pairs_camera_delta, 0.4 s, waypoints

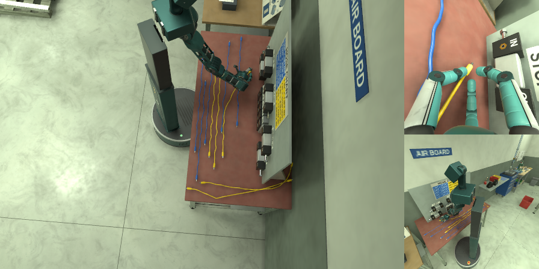R 345 -457 2351, 57 -47 68, 82 25 -51, 21, tips 0 -18 152, 16 9 153, -16 9 153. Base. Camera 2122, 3 -30 -95

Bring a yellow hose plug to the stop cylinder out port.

position x=-5 y=+4 z=+6 rotation rx=-2.2 ry=-1.8 rz=-0.3 grip=-18 thumb thumb_x=+0 thumb_y=+9 thumb_z=-4 index index_x=-11 index_y=-7 index_z=-5 middle middle_x=+11 middle_y=-7 middle_z=-5
